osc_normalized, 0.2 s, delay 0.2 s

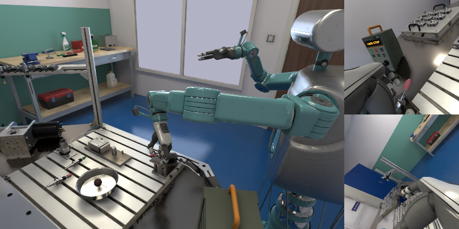R 504 -59 1269, 15 99 5, 94 -13 -32, 96, tips 15 -12 123, 21 106 124, 4 106 125. L 501 372 945, 16 22 -96, 94 -33 8, 37, tips 15 -11 114, 15 -83 115, 6 -43 74. Camera 121 870 1432, 48 -76 -44, -84 -54 2

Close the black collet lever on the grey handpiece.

[0.000, 0.000, 0.000, 0.000, 0.000, 0.000, -1.00, 0.000, 0.000, 0.000, 0.000, 0.000, 0.000, 0.000, 0.000, 0.000, -0.027, -0.023, 0.025, 0.000, 0.000, 0.000, 0.21, 0.000, 0.000, 0.000, 0.000, 0.000, 0.000, 0.000, 0.000, 0.000]
